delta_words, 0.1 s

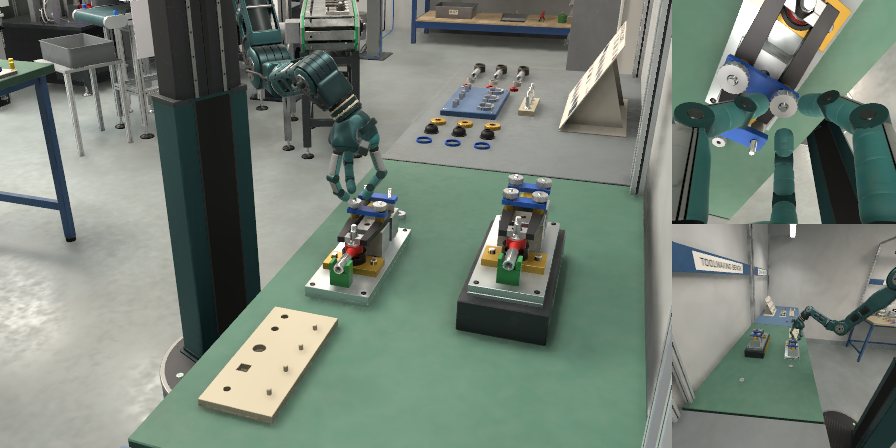R 26 555 1315, 0 100 -1, -95 0 32, 31, tips 0 -24 152, 20 11 151, -20 12 152. Base. Camera 699, -1 43 90, 100 2 0

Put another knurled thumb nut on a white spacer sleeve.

R right 1 up 1 away 1 open 4t500499500i502501501m498501500 B500500500
